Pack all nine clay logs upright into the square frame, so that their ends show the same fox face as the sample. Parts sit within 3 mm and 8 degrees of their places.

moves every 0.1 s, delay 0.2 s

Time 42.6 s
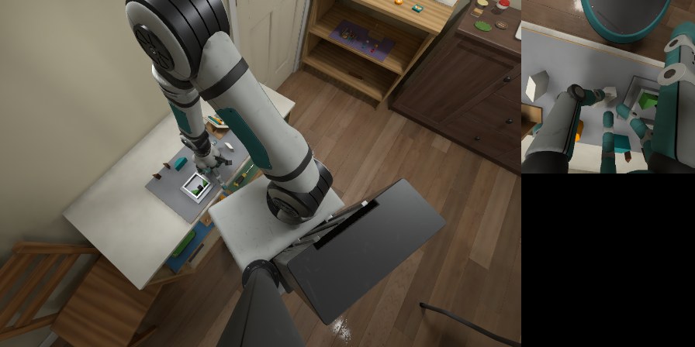C570 R446707335500600500404500473027t500478647i612464630m512517647r488518647l391465633e472547317

R502507500l498499498
R501502500
R501500500
Rl496499496
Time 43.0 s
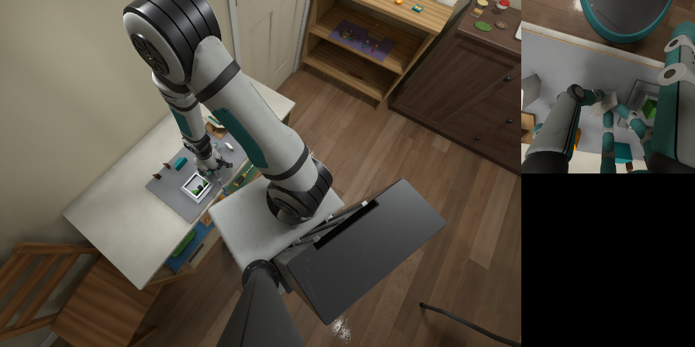C570 R446712334500600500404500473027t500478647i612464630m512517647r488518647l391465633e469551319

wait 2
Rt500503500i501500499m499498500r501497500
Rt500505500m497496500r503495500l496498496
Rt500505500
Rt500505500m497496500r503495500
Rt500505500m497496500r503495500l497499497
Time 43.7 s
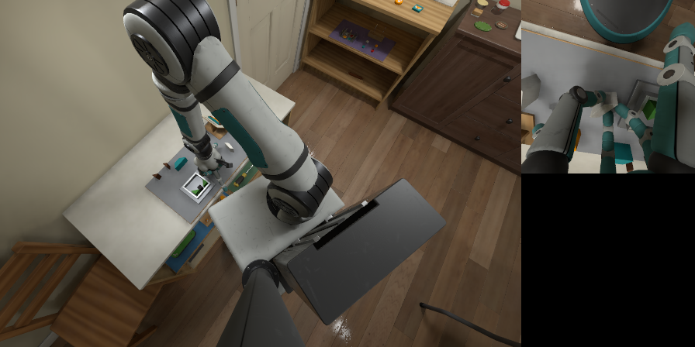C570 R446712334500600500404500473021t500482647i611464631m511515647r489515647l391465632e469551319

Rt500505500m497496500r504495500
Rt500500499m497495500r501499499
Rt500504498m498497498r503496497
Rt500507495i499500500m497495496r504493495l500500499
